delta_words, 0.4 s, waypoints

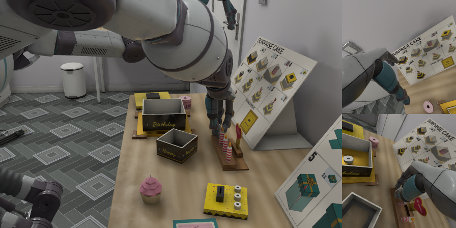R 141 404 816, 0 100 0, 53 0 85, 9, tips 22 44 153, 30 73 155, 6 73 154. L 151 145 1127, 0 100 0, -99 0 -15, 119, tips 21 13 152, 30 -130 154, 6 -130 154. Base. Camera 1239, 0 40 92, 100 0 0

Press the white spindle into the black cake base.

R right 0 close 9t499506500i500493500m500493500
